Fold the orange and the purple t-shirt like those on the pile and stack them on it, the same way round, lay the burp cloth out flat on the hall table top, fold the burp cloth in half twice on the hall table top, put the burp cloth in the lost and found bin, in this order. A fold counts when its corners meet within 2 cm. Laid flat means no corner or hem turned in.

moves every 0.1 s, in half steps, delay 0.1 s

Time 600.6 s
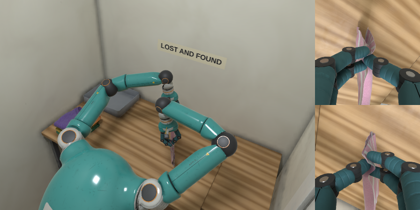C540 R520728447524597497404524513000t500496642i512507644m488506644e562674399 L528727501523597497596476487000t500503642i512495644m488493645e442690506

R488500491498530493500e481482512 L542500481498530491500
R487500493498530493500 L540500481498530491500m500519490
R487500495498528493500 L540500479498528493500
R488502497498528493500 L541502477498528493500t500479487
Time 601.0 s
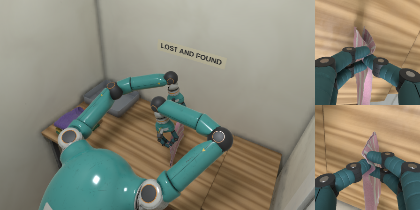C540 R518728445527596489411530534000t500496642i512507644m488506644e558671402 L537727496527596489590471467000t500503641i512495644m488493645e449693502

R490502498499526494500 L536502478499526494500
R490502498499522494500 L529502480499522494500
R494502501499518496500 L522500485499516494500
R496502501499512498500 L515500489499512496500
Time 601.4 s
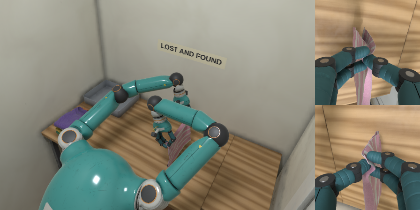C540 R516728445529594484418533547000t500496642i512507644m488506644e555670405 L543728492529594484582467453000t500503642i512495644m488493645e454694499

L507500496i500517490
R500500500500502500500
hold
hold
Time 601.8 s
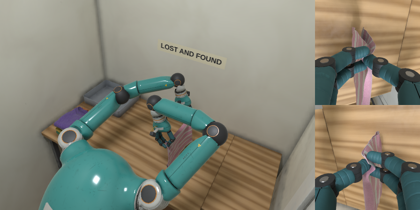C540 R516728445529594482421534550000t500496642i512507644m488506644e555670406 L544728491529594482580466451000t500503642i512495644m488493645e456695498

L500500500
hold
hold
hold
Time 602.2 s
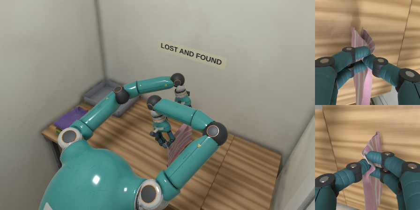C540 R516728445529594482421534550000t500496642i512507644m488506644e555670406 L544728491529594482580466451000t500503642i512495644m488493645e456695498

hold
hold
hold
hold
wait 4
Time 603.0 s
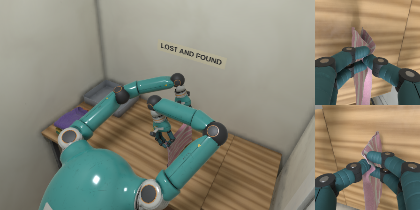C540 R516728445529594482421534550000t500496642i512507644m488506644e555670406 L544728491529594482580466451000t500503642i512495644m488493645e456695498

hold
hold
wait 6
B493501500
B480504500
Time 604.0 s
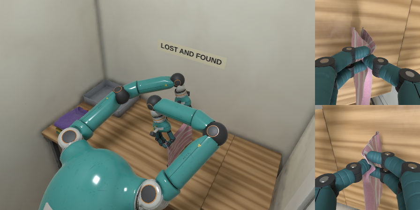C540 R516729445529594482420534550000t500496642i512507644m488506644e554670405 L544728491529594482580466451000t500503642i512495644m488493645e455695497

B465507500
B453509500
B448510500
B451510500
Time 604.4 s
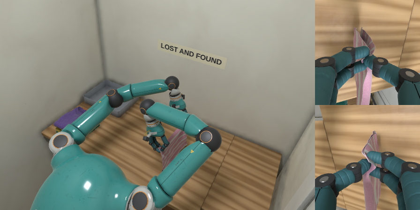C540 R503728433529594482421534550000t500496642i512507644m488506644e540670392 L532728479529594482580466451000t500503642i512495644m488493645e442695484

B458509500
B471506500
B488502500
hold
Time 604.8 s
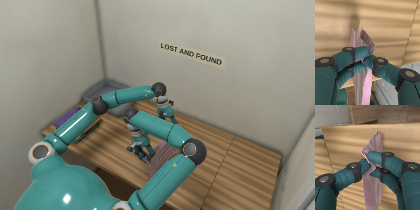C540 R490728421529594482421534550000t500496642i512507644m488506644e530670383 L519727467530594483580466451000t500503642i512495644m488493645e432695475

hold
hold
hold
hold
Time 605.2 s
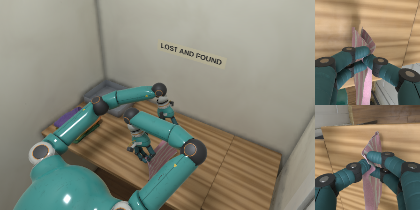C540 R492729422529594482421534550000t500496642i512507644m488506644e531670383 L521728469529594482580466451000t500503642i512495644m488493645e432695475

hold
hold
hold
hold
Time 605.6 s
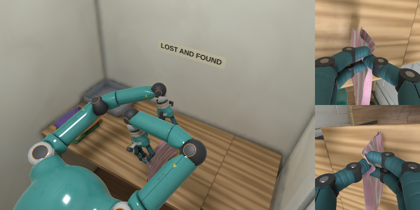C540 R492729422529594482421534550000t500496642i512507644m488506644e531670383 L521728468529594482580466451000t500503642i512495644m488493645e432695475

hold
hold
hold
hold
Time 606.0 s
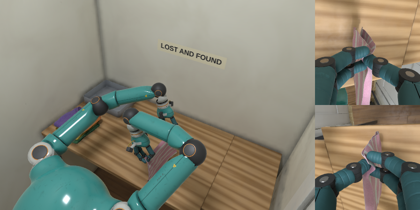C540 R492729422529594482421534550000t500496642i512507644m488506644e531670383 L521728468529594482580466451000t500503642i512495644m488493645e432695475

hold
hold
hold
hold
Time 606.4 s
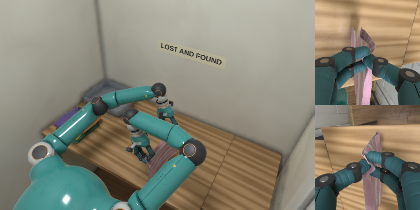C540 R492728422529594482421534550000t500496642i512507644m488506644e531670383 L521728468529594482580466451000t500503642i512495644m488493645e432695475

hold
hold
hold
hold
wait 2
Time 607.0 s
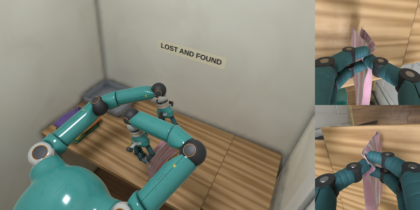C540 R492728422529594482421534550000t500496642i512507644m488506644e531670383 L521728468529594482580466451000t500503642i512495644m488493645e432695475

hold
hold
hold
hold
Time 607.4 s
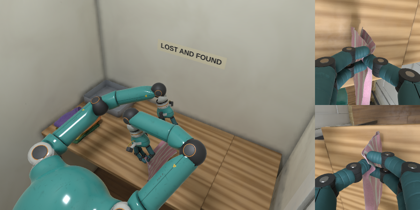C540 R492728422529594482421534550000t500496642i512507644m488506644e531670383 L521728468529594482580466451000t500503642i512495644m488493645e432695475

hold
hold
hold
hold
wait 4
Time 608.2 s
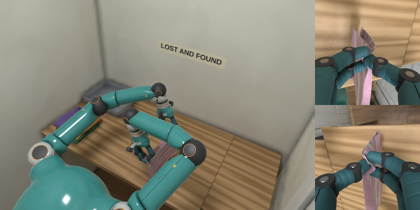C540 R492728422529594482421534550000t500496642i512507644m488506644e531670383 L521728468529594482580466451000t500503642i512495644m488493645e432695475

hold
hold
hold
hold
hold
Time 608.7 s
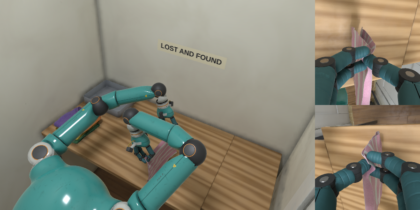C540 R492728422529594482421534550000t500496642i512507644m488506644e531670383 L521728468529594482580466451000t500503642i512495644m488493645e432695475

hold
hold
hold
hold
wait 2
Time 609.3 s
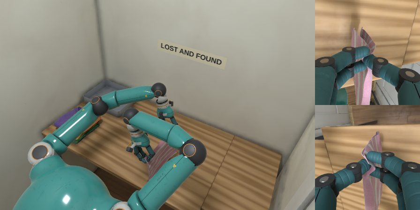C540 R492728422529594482421534550000t500496642i512507644m488506644e531670383 L521728468529594482580466451000t500503642i512495644m488493645e432695475

hold
hold
hold
hold
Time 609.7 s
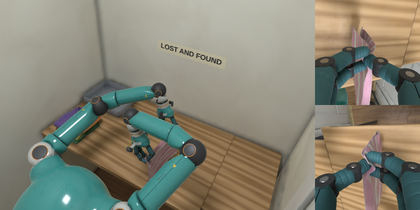C540 R492728422529594482421534550000t500496642i512507644m488506644e531670383 L521728468529594482580466451000t500503642i512495644m488493645e432695475

hold
hold
hold
hold
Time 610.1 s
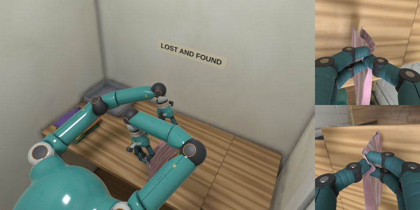C540 R492728422529594482421534550000t500496642i512507644m488506644e531670383 L521728468529594482580466451000t500503642i512495644m488493645e432695475

hold
hold
hold
hold
hold
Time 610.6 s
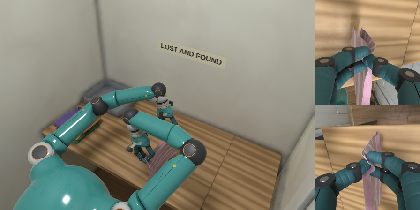C540 R492728422529594482421534550000t500496642i512507644m488506644e531670383 L521728468529594482580466451000t500503642i512495644m488493645e432695475

hold
hold
hold
hold
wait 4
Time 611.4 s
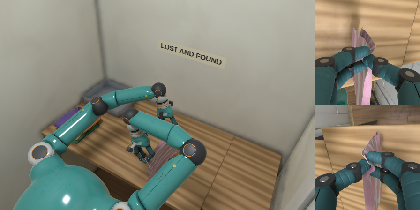C540 R492728422529594482421534550000t500496642i512507644m488506644e531670383 L521728468529594482580466451000t500503642i512495644m488493645e432695475

R497504503 L497506503
R492508506 L494512507
R487514509499500498500 L489516512499500498500
R483518510 L484520515
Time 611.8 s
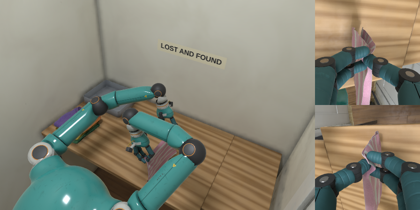C540 R491730423529594482421534550000t500496642i512507644m488506644e529670385 L520729469530594482580466451000t500503642i512495644m488493645e430696477

R476520515499498498500 L477522517499500498500
R471520518499498498500 L471520520499500498500
R467518519497500497500 L466516523499500498500
R464516520 L465512525499500498500
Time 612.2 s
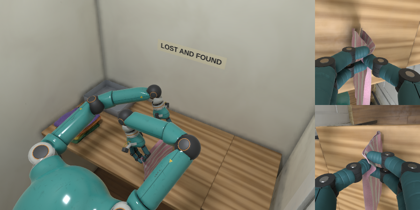C540 R485734426531593481421537549000t500496642i512507644m488506644e525671393 L514734473531593481579463451000t500503642i512495644m488493645e423700484

R464514522499500498500 L466512523497500497500
R466512523499500496500e461498534 L466512521497500497500
R466514523499500496500e459498533 L466514521499500498500
R466516523499500496500e463504532 L467514519497500495500
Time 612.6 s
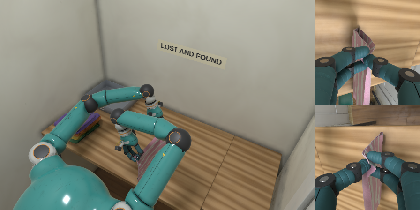C540 R478737431534592479422540548000t500496642i512507644m488506644e516671401 L507736478534592480578461452000t500503642i512495644m488493645e414702489

R466518521497500497500e463508532 L467518519497500495500
R467520519497500497500 L464522520497500495500
R469520519499500496500 L465520518497500495500
R469524517499500494500 L465522516497500495500
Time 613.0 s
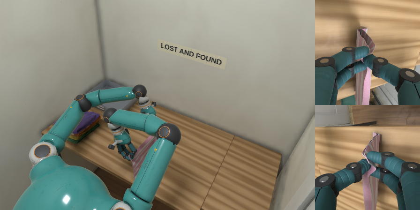C540 R470741436537590477423543547000t500496642i512507644m488506644e508673408 L499740482537590478577457453000t500503642i512495644m488493645e404706494

R469528517497500495500 L469524517497502495500
R471528518497500495500 L471526518495502495500
R473530516497500495500 L473530516495500495500
R472530514497500495500 L474534514497500495500
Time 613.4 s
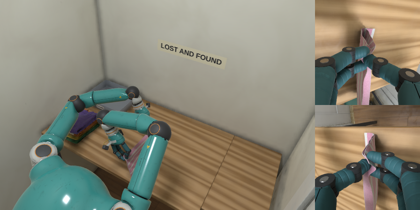C540 R464747440540588475425548546000t500497642i512507644m488506644e500678415 L493746486541588475575452454000t500503642i512495644m488493645e395711497

R476528513497500495500 L478530513497500495500
R483524512499500496500 L481524512
R487518509 L487516509499500498500
R493512504500500498500e484504506 L493510504
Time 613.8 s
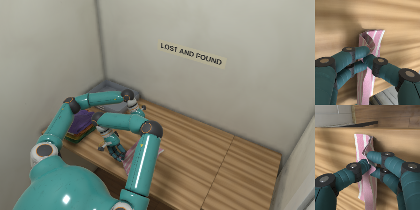C540 R459753443543586473427551545000t500497642i512507644m488506644e494682419 L488752489543586474574450455000t500503642i512495644m488493645e389715498

R498508501e489500503 L498506501
R498502501500500500500e496500501
R500500500e500500500
hold
